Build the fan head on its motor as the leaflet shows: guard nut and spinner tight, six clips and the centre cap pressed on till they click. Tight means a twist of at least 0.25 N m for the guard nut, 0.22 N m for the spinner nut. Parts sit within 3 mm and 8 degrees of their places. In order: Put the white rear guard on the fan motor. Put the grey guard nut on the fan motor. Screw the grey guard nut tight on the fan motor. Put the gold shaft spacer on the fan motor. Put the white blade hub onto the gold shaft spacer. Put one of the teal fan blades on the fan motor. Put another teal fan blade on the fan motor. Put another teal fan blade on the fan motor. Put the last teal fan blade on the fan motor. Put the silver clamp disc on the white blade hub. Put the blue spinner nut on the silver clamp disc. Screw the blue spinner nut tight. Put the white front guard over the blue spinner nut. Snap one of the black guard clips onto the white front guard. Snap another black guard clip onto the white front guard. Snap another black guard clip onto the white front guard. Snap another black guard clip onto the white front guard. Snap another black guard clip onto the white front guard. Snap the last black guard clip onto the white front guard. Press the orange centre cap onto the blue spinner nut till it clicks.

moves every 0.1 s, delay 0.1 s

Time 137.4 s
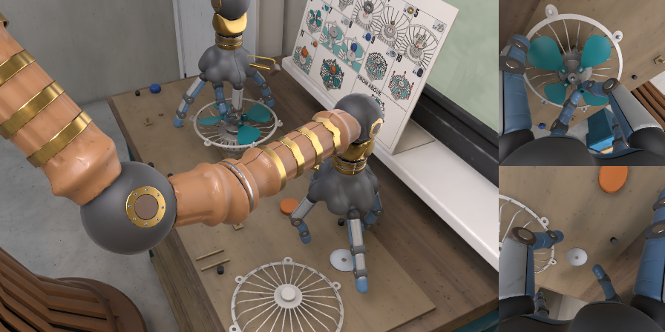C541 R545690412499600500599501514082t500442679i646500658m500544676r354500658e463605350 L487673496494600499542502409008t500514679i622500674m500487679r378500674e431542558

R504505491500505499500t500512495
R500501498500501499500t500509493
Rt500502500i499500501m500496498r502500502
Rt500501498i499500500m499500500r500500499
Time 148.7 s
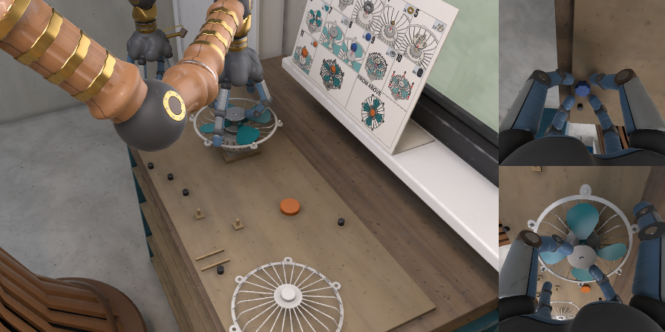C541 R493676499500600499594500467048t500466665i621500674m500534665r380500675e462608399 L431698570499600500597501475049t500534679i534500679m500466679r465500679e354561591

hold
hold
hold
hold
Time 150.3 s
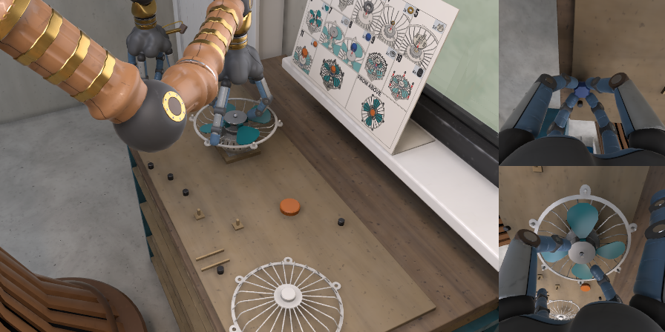C541 R493674499500600499594500467059t500460671i641500661m500539670r360500663e462608399 L431694570500600500597500475028t500524678i524500678m500476678r476500678e353559592

L499488499
Rr499500499
hold
Rr499500499 L500499499
R500499496t500501497m500497496 L501498497500499500500
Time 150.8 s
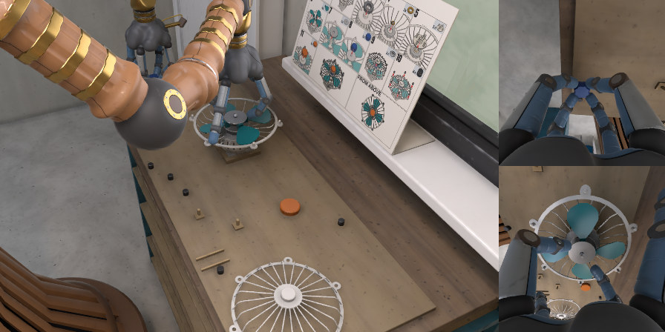C541 R493674499500600498594500467059t500461671i645500658m500540670r356500659e463607400 L431690570500600500597500475028t500524678i524500678m500476678r476500678e353555593

R503498486t500507493m500491493 L508495489500495500500
R506496473t500509495m500498500e498506480 L517492479500489500500
R509497457t500503498i497500502m500496499r500500499e493511468 L526488469500482500500
R510499445t500498500i501500499m500498497r498500498e486514460 L533484461500476500500
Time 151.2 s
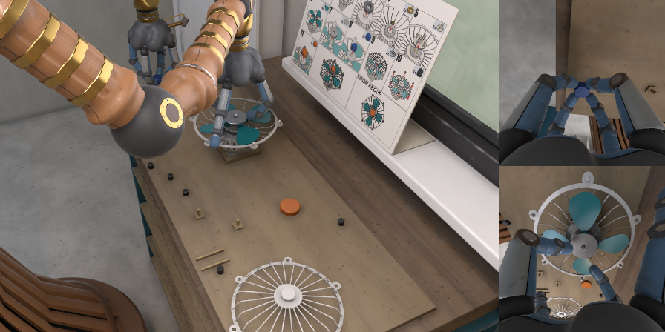C541 R494673493500600498594499467047t500467666i645500658m500534666r356500659e461609395 L435689565500600500599500484028t500524678i524500678m500476678r476500678e355557593

R511501440t500498497i501500499m500498495e479516461 L535482459500473500500
R512503441500501501500t500501497m500499497e469519469 L534483460500471500500
R512505442t500503498m500497499e456524482 L534483460500470500500
R511505441t500503500e450523492 L535483460500469500500
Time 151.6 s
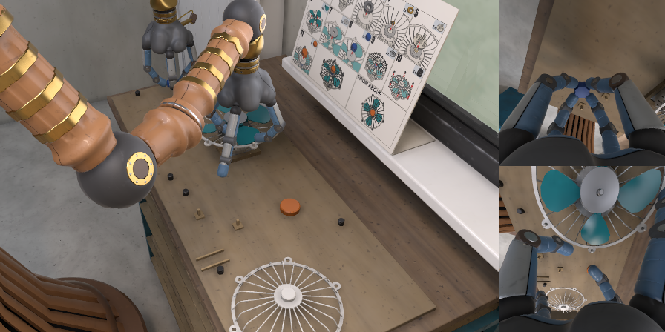C541 R499673468500600500594500467046t500466663i645500658m500532663r357500661e450617378 L450682548500600499597500524028t500524678i524500678m500476678r476500678e365565588

R511507439t500503500 L536483458500467500500
R512509437 L537483457501466500500
R513510436 L538483456501465500500e536524473
R512511436t500501500r496500496 L538483456500465499500e536523470
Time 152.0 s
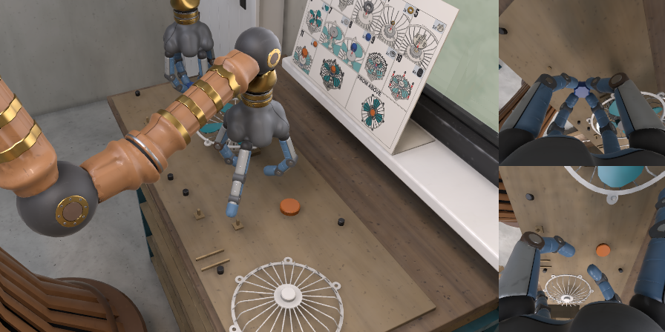C541 R504676443499600501594501466040t500470663i646500658m500529663r357500660e429626374 L466674530499600499574501568028t500524678i524500678m500476678r476500678e378575579

R512511437499501499500 L537484455500467499500e538520468
R513511437 L537485454500468500500
R513511437r496500496 L534489457500471500500
R512511437 L530495463500475499500
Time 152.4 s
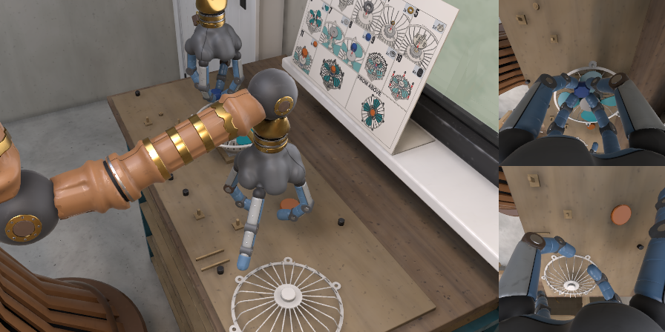C541 R510681415500600501594500466039t500471663i646500658m500529663r357500660e416629374 L483667510500600499530501595028t500524678i524500678m500476678r476500678e395584565

R510511440 L521502475500482499500
R509510443 L510508488500489499500
R508507454 L503508496500494499500
R506504468 Lm500513494r513501494
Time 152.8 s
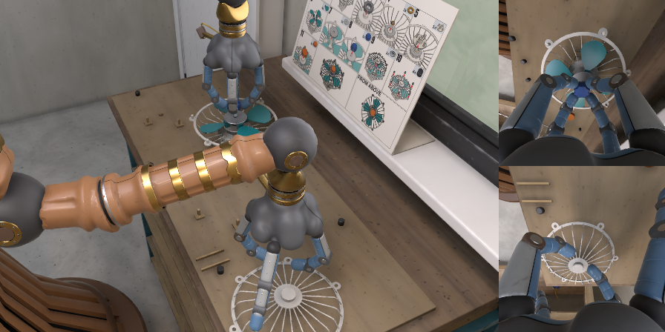C541 R515685389500600501594500466039t500471663i646500658m500529663r357500660e413630373 L493668499499600499501501600028t500524678i524500678m500476678r476500678e404587555

R504501482
R501500493
hold
hold
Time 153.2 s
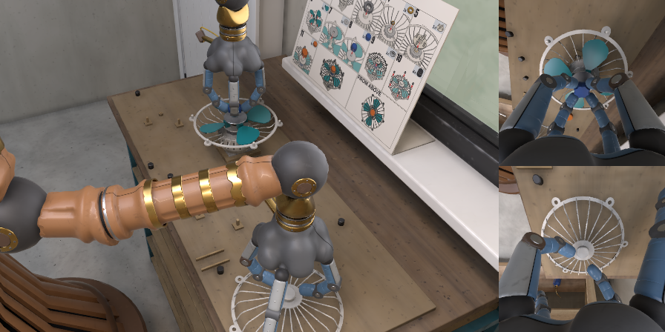C541 R517687379500600500594500466039t500471663i646500658m500529663r357500660e414629371 L493669498500600499499501600028t500524678i524500678m500476678r476500678e404588554

hold
hold
R499499501
R498499502 L499500501
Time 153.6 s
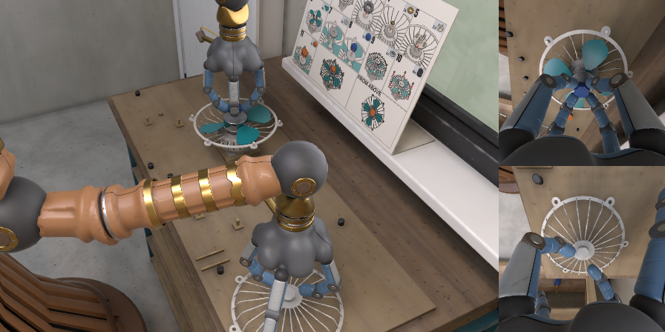C541 R517687379500600500594500466039t500471663i646500658m500529663r357500660e414629371 L493669498500600499500501600028t500524678i524500678m500476678r476500678e404588554

L499500502
hold
hold
hold
R499500500 L499500500500500499500
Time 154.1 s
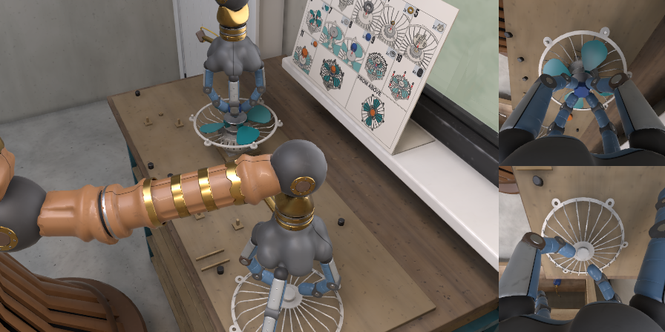C541 R517687380500600500594500466039t500471663i646500658m500529663r357500660e414629371 L493669499500600499500501600028t500524678i524500678m500476678r476500678e404588554

L500501501
R499499500 L500503501500500499500
L499505501
L498506500
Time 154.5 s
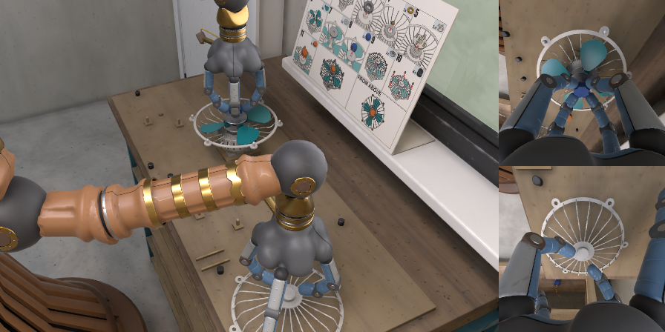C541 R517687380500600500594500466039t500471663i646500658m500529663r357500660e414629371 L493670499501600499500501600028t500524678i524500678m500476678r476500678e404588554

L498505500
hold
hold
hold
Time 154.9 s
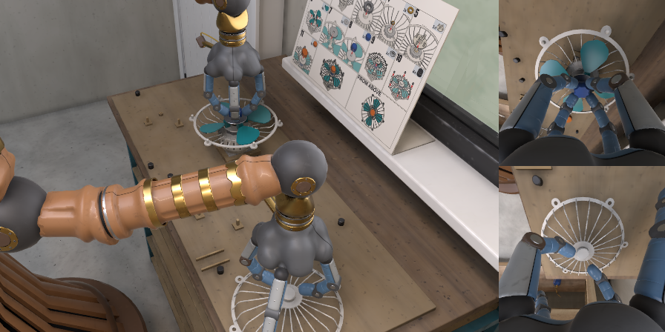C541 R517687380500600500594500466039t500471663i646500658m500529663r357500660e414629371 L493672499501600499500501600028t500524678i524500678m500476678r476500678e403589554

L499499501500513500500
L499499502500527500500
L499500502500538500500t500491495i488501494
L499500501500546500500
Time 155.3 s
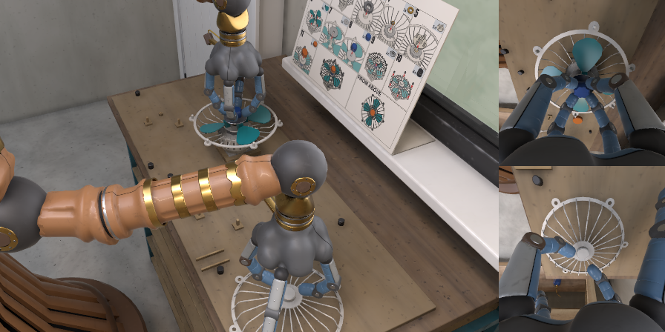C541 R517687379500600500594500466039t500471663i646500658m500529663r357500660e414629371 L493672499501600498527501596028t500524678i523499678m499476678r476500678e405587555

L499499501500550500500
L500499501500550500500
L500500501499550500500
L500500501499551500500
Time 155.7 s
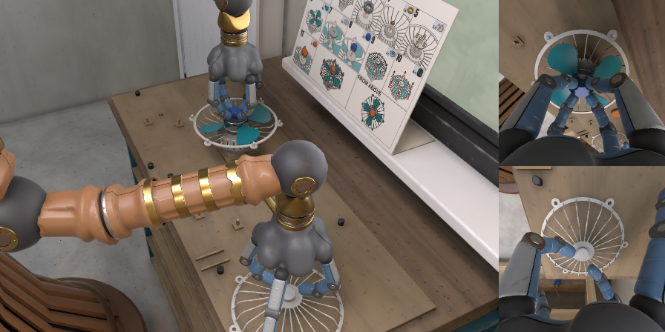C541 R517687380500600500594500466039t500471663i646500658m500529663r357500660e414629371 L493672499499600499585501552028t500524677i523500678m499476678r476500678e411577559

L500499501500551500500
L500499501500550500500e511484501
L500499501500550500500
L499499501500550499500t500492496i488502494m501514493r514499493
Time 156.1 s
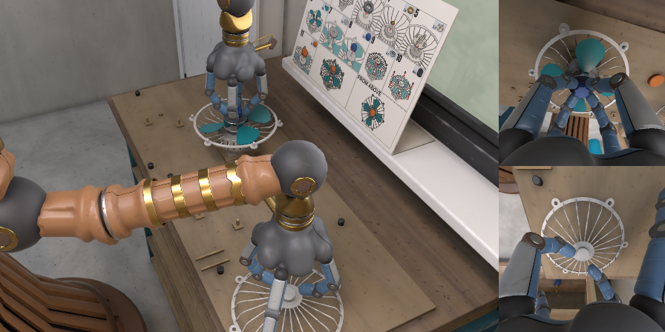C541 R517687380500600500594500466039t500471663i646500658m500529663r357500660e414629371 L493672499498600499599502488028t500524677i523499678m499476678r476501679e416569560

L499499500500550499500
L499499500500550500500
L499499500500551500500
L499499500500551500500e509487498
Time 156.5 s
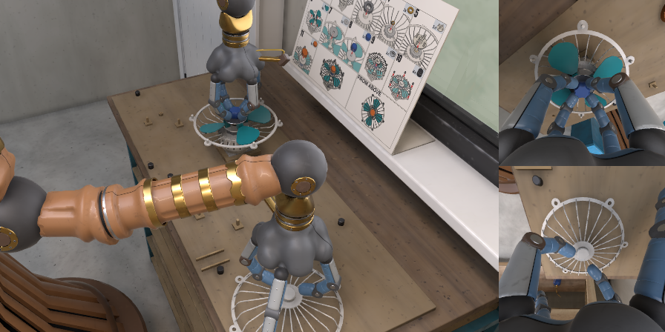C541 R517687380500600500594500466039t500471663i646500658m500529663r357500660e414629371 L493672499498600501555502417028t500524677i523500678m499476678r476500678e421561561

L499499500500550500500
L499499500500550500500
L499499500500550500500
L499499500500550500500
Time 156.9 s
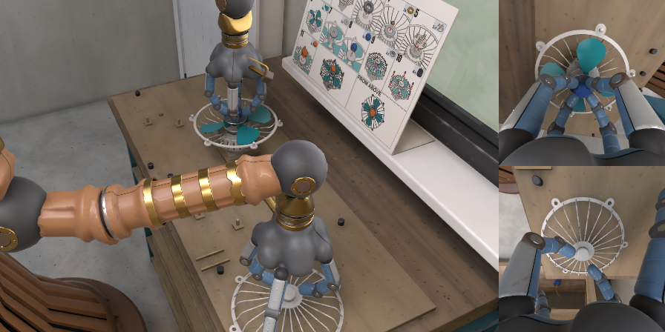C541 R517687380500600500594500466039t500471663i646500658m500529663r357500660e414629371 L493672499499600502482502402028t500524678i523500678m500476678r476500678e425554560

L499500501500550500500e507490497
L499500501500549501500
L498499501500548501500
L498499501500547500500
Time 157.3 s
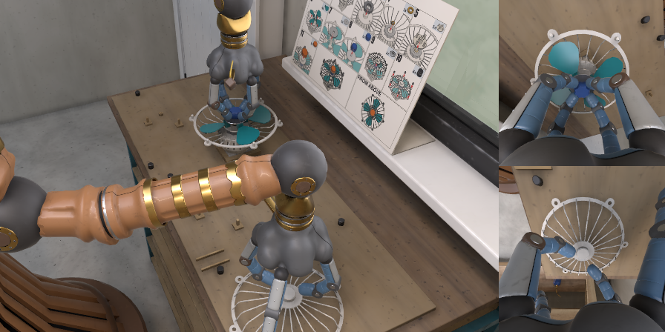C541 R517687380500600500594500466039t500471663i646500658m500529663r357500660e414629371 L493672499500600502419501441028t500524678i524501678m500477678r476500678e428548559

L498500501500547500500e504493498
L498499501500548500500
L498499501500547500500
L499500501500542500500
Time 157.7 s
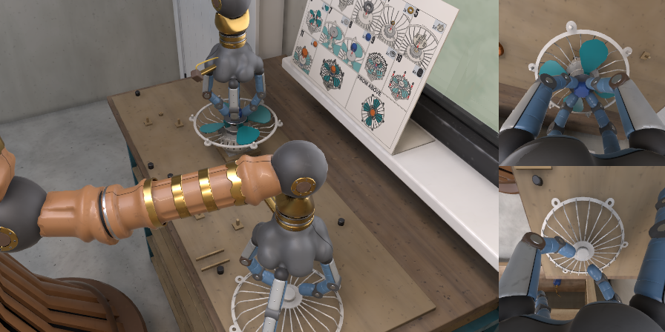C541 R517687379500600500594500466039t500471663i646500658m500529663r357500660e414629371 L493673499502600501401502511028t500524677i524501678m500476678r476500678e430544559

L499499501500533500500
L498499501500521500500
L498499501500509500500
hold
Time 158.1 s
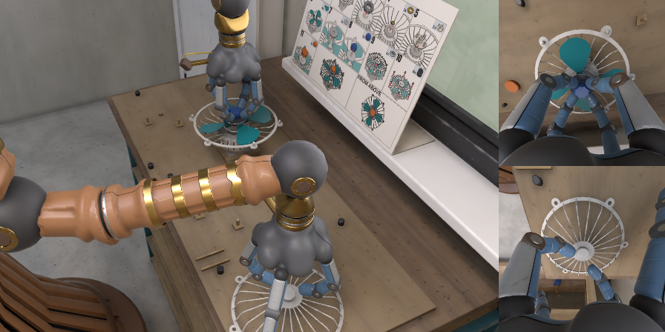C541 R517687379500600500594500466039t500471663i646500658m500529663r357500660e414629371 L493673499502600500413502550028t500524677i524501678m500476678r476500678e431540558

hold
Lt500493497i491500496m499510495r510500495
L498498501t500498499i497500499m500504499r503500499
Lt500501500i501500500m500499500r499500500
Lt500502500i501500500m500499500r499500500
Li502500499m500499499r498500499
L498499500500498500500t500502499i502500499m500498499r498500499
